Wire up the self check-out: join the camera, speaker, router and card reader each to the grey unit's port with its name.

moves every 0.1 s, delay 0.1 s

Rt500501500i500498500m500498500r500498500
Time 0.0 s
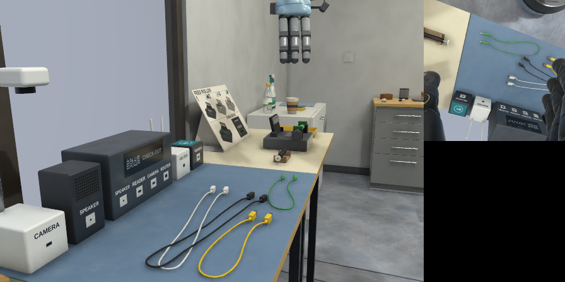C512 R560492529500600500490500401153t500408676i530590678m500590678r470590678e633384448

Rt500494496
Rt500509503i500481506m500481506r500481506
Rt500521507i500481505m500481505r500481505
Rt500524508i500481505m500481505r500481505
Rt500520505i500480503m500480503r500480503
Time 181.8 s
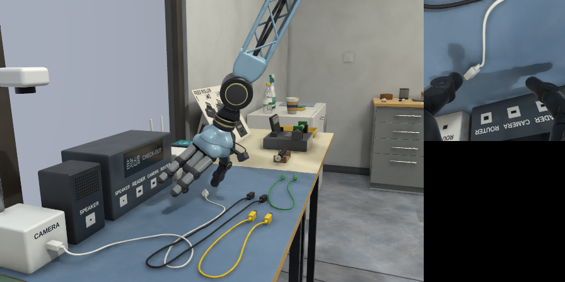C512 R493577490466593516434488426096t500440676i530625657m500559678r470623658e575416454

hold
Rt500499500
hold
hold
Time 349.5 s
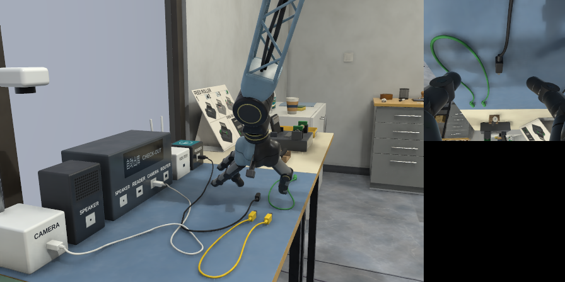C512 R534578490514586548406495534099t500438676i530622659m500560678r470624657e552428390

R512499497497499496500
R512499497496498496500
R510500497497498497500
R508500498497499498500
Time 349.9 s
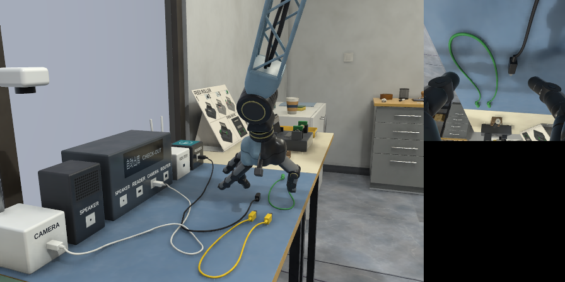C512 R540578489517588545405503532102t500436676i530622659m500561678r470624657e554425394

R505500498
R503499500499500499500
R501500500
hold
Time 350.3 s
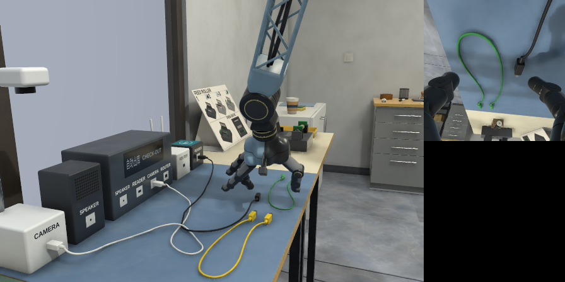C512 R541578488519588543405505531102t500436676i530622659m500561678r470624657e555424395

hold
hold
R500502500
R501504500
R501507500
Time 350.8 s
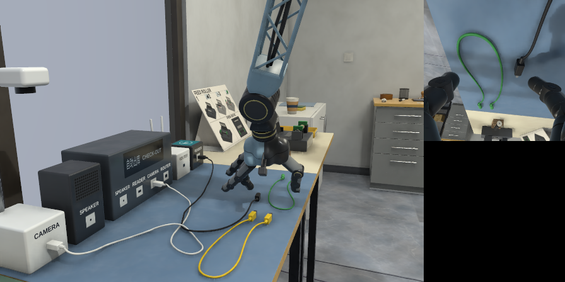C512 R541579488519588543405505531102t500436676i530622659m500561678r470624657e555424395

R502508499
R501509499
R501509499
R502506499
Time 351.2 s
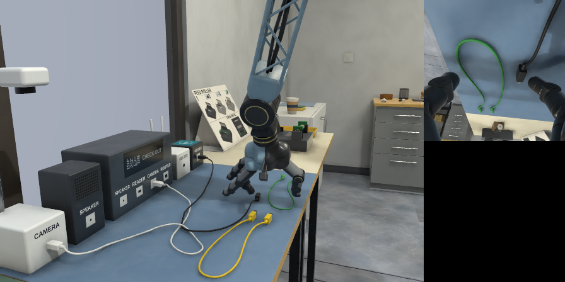C512 R541582488519588543405505532102t500436676i530622659m500561678r470624657e553427396

R502503499
R503500499
R503499499
R504498499
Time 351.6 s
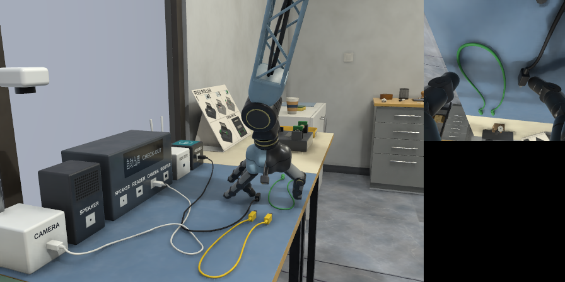C512 R542583488519588543405505531102t500436676i530622659m500561678r470624657e552427396

R504497499
R503497499
R503497499
R503498499
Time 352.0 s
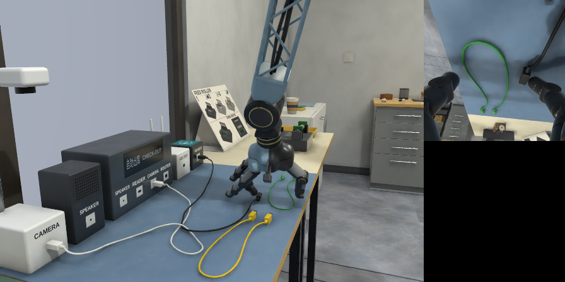C512 R544582487518588543405505531102t500436676i530622659m500561678r470624657e554426395

R504499499
R504499499
R504500499
R504500499
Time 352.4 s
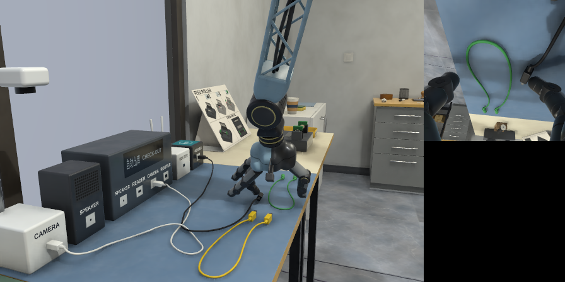C512 R545581487518588543405505531102t500436676i530622659m500561678r470624657e554425395

R504501499
R503501499
R503501498
R503501498
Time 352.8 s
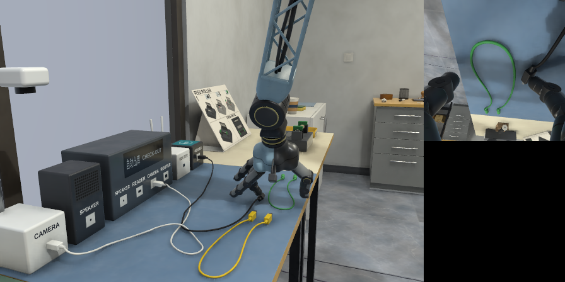C512 R547582486519588543405505531102t500436676i530622659m500561678r470624657e554425395

R504501499
R504501499
R504501499
R503501499
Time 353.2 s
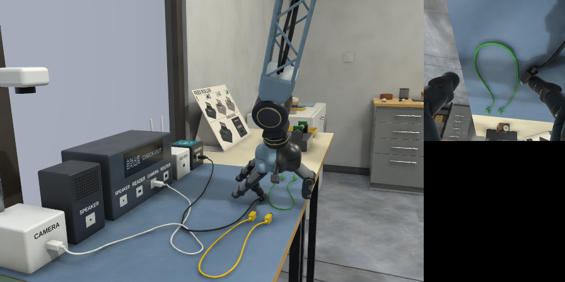C512 R548582486518588543405504531103t500436676i530622659m500562678r470624657e554425395

hold
hold
R501501499m500497500
hold
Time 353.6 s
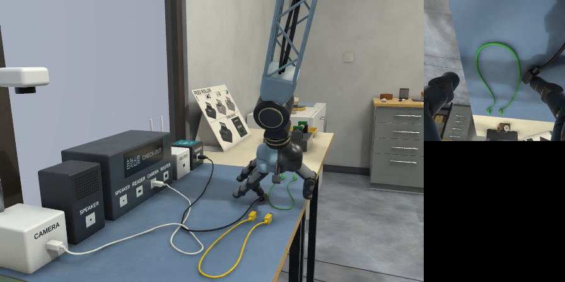C512 R548582486518588543405504531104t500437676i530622659m500564678r470624657e554425394

Rm500496500
hold
Rm500496501
Rm500495501
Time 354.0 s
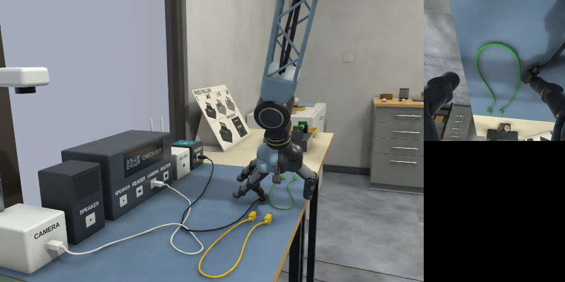C512 R549582486518588543405504532104t500437676i530622659m500564678r470624657e554425394

R501501500
R502501500
R503501499m500494500
R504501499
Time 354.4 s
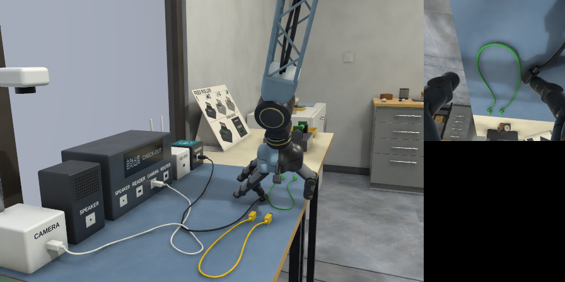C512 R549582485518588544405504531104t500437676i530622659m500564678r470624657e555424394

R504501499
R504502499m500494501
R504502499
R504502499
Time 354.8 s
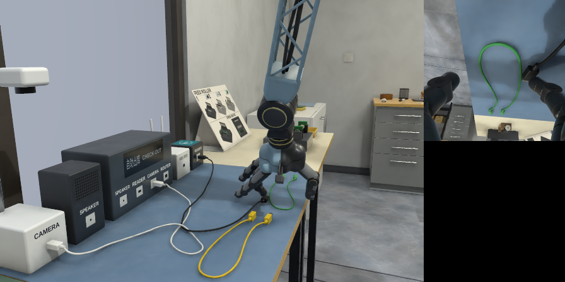C512 R550582485517588544405503531103t500436676i530622659m500562678r470624657e555424394

R504502499
R504502499
R504503499
R504503499m500494501
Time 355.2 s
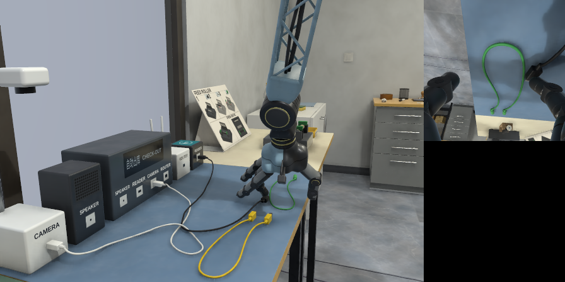C512 R551582485517588544405503531103t500436676i530622659m500563678r470624657e555424394

hold
Rm500493501
R501503500
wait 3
R501501500
R501498500
